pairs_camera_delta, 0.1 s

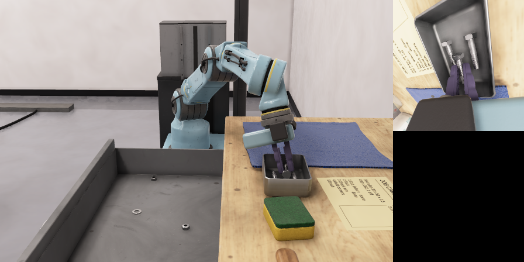R 192 74 948, 21 98 -3, -95 22 23, 8. Camera 563, -1 -95 -33

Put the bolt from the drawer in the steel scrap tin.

position x=+0 y=+4 z=+0 grip=-8
